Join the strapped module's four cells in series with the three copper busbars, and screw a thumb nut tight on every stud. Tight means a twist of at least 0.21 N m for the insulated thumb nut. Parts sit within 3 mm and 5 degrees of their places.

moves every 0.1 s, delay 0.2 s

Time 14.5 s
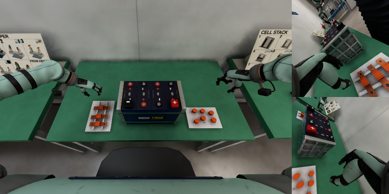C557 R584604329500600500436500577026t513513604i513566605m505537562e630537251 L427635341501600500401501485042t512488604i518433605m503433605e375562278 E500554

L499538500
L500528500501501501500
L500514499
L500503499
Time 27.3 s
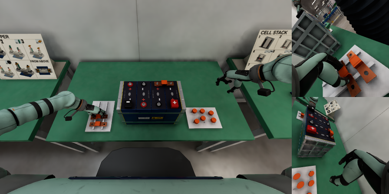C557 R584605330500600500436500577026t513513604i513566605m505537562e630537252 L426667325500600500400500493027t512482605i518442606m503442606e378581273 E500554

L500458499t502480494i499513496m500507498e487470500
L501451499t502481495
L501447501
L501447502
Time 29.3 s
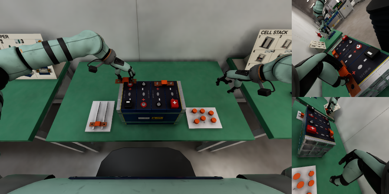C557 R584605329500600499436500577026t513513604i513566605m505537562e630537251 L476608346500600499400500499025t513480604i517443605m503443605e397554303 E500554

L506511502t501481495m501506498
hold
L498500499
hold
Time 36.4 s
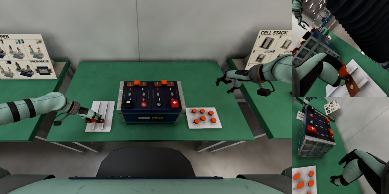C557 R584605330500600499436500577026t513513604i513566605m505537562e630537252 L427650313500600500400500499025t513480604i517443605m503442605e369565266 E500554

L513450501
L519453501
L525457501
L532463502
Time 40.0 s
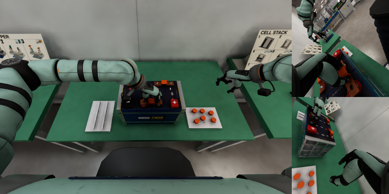C557 R584604330500600500436500577026t513513604i513566605m505537562e630537252 L504616321500600500400500498025t513480604i518443605m503442605e410561309 E500554

hold
hold
hold
L499499498
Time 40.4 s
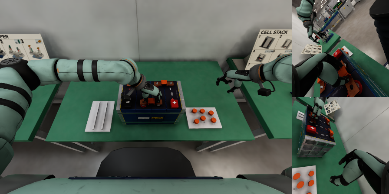C557 R584604329500600499436500577026t513513604i513566605m505537562e630537251 L504616321500600500400500497025t513480604i518443605m503442605e410561308 E500554

L499499497500501500500
L500499496
L500501496
L499503497
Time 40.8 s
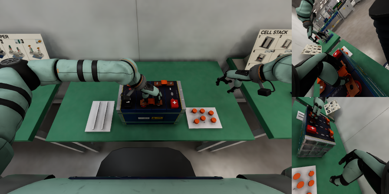C557 R584604329500600499436500577026t513513604i513566605m505537562e630537251 L504616320500600500400500498025t513480604i518443605m503442605e410561308 E500554

L499503498
L499504499
L499504499
L499502499
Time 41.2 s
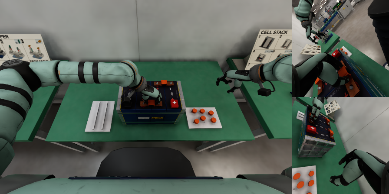C557 R584604329500600499436500577026t513513604i513566605m505537562e630537251 L504618319500600500400500498025t513480604i518443605m503442605e410562308 E500554

hold
hold
R496502500 Lt502488497i499508498m500503499
R492506501 L500499500t500498500i500501500m500501500
R490509502 L500498500t500501500i500499500m500499500
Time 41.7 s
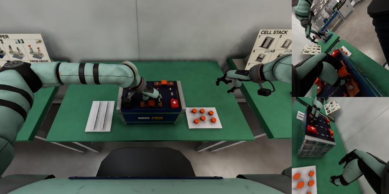C557 R584604329500600500436500577026t513513604i513566605m505537562e630537251 L504619320500600500400500498025t513480604i518443605m503442605e410563308 E500554

R488512503 L499496499t500501500i500498500m500498500
R486515502 L498487499t500501500i500498500m500498500
R486518501 L495477500t500502500i500498500m500497500
R488520501 L483469500t500504500i500495500m500496500
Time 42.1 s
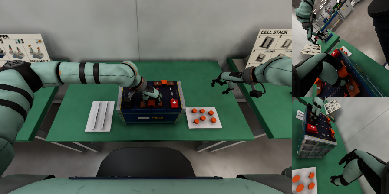C557 R580609331500600499436500577026t513513604i513566605m505537562e630542255 L504619320500600500400500498029t513482604i518441605m503441605e410563308 E500554

R490522500 L470467502m500496500
R491523499 L460478504
R492523499 L454491505
R494523500 L451496505
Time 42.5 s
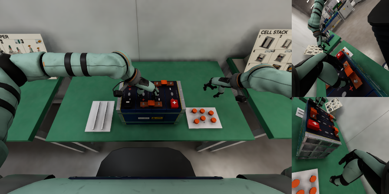C557 R575619331500600499436500577026t513513604i513566605m505537562e629550258 L497607320500600500400500498036t513485604i518437605m503437605e403554306 E500554

R496523500 L450497506
R498524498 L450498506
R499525497 L449498506
R499524498 L449499506
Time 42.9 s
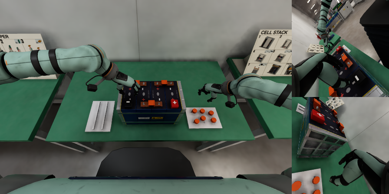C557 R573630332500600499436500577026t513513604i513566605m505537562e628558261 L477605323501600500400501498038t513486604i518435605m503435605e388551296 E500554

R500524500 L450499506
R501525500 L450499506
R501525500 L449500505
R500522500 L448500504
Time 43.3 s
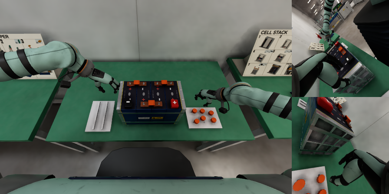C557 R573641332500600499436500577026t513512604i513566605m505537562e626566262 L455604327501600500400501498038t513486604i518435605m503435605e376549283 E500554

R500519499 L449500503
R500515498 L457500503
R501510498 L467500502
R501505499 L482499501
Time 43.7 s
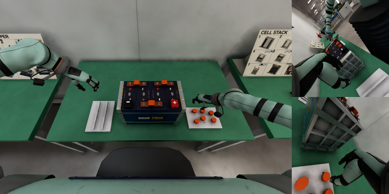C557 R573651332500600499436500577026t513512604i513566605m505537562e624572262 L436604329501600500400501498038t513486604i518435605m503435605e370546272 E500554

hold
hold
hold
hold
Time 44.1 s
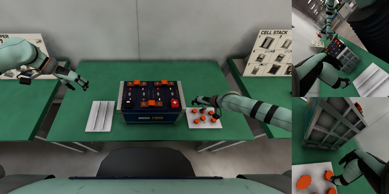C557 R573655332500600499436500577026t513512604i513566605m505537562e623575263 L424605330501600500400501498038t513486604i518435605m503435605e369545269 E500554

hold
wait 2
L501499499
hold
hold
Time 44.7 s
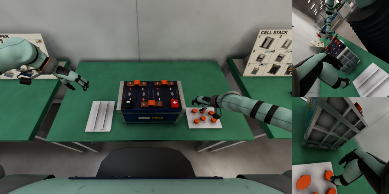C557 R573655332500600499436500577026t513512604i513566605m505537562e623574263 L424605330500600500400500498038t513486604i518435605m503435605e369545269 E500554

hold
R502511498
R504524497
R503526497
R500522497
